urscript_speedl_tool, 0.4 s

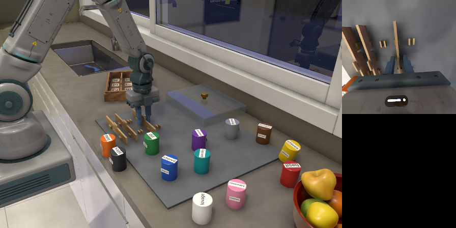R -99 534 973, 0 100 0, 85 0 53, 23. Base. Camera 563, 0 46 89, 100 0 0

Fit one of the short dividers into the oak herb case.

speedl(in_tool([0.000, 0.000, 0.001, 0.00, 0.00, 0.00]), a=5)
rq_move(255)
set_base([0.000, 0.000, 0.000])
